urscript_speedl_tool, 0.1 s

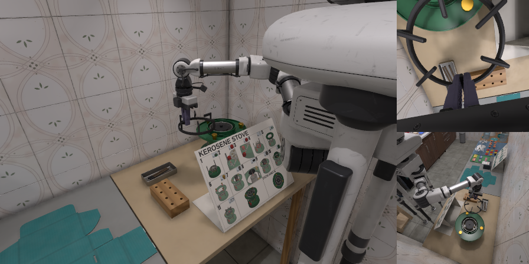R -70 388 860, -1 100 0, 60 0 -80, 5. Base. Camera 671, -2 45 89, 100 5 0

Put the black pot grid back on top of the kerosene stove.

speedl(in_tool([0.146, -0.018, -0.008, 0.00, 0.00, 0.00]), a=5)
rq_move(255)
set_base([0.000, 0.000, 0.00])
